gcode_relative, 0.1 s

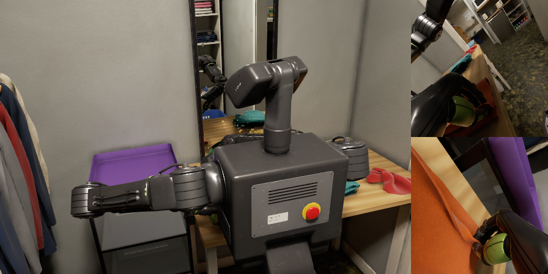R 628 42 829, 38 -7 -92, 2 100 -7, 0, tips 16 41 122, 21 58 125, 4 56 124, -12 53 121, -27 56 109. L 276 66 828, 0 -37 -93, -1 93 -37, 5, tips 15 -37 125, 21 -57 125, 4 -57 125, -13 -56 122, -28 -58 109. Base. Camera -609 303 1580, 90 -18 -40, -22 -97 -6

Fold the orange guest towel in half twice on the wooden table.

T1 G91 G1 X0.0 Y0.0 Z0.0 A0.0 B0.0 C0.0 S0.0
T1 M100 (thumb) -1.0 -7.0 3.0
T1 M100 (index) 0.2 4.5 1.5
T1 M100 (middle) -0.1 2.8 0.9
T1 M100 (ring) 0.0 3.6 0.0
T1 M100 (little) 0.0 2.6 0.0
T2 G91 G1 X0.0 Y0.0 Z0.0 A0.0 B0.0 C0.0 S9.7
T2 M100 (thumb) -0.4 -1.2 0.1
T2 M100 (index) 0.1 3.6 0.6
T2 M100 (middle) 0.1 2.9 -0.2
T2 M100 (ring) 0.0 2.8 0.0
T2 M100 (little) -0.1 1.8 0.0
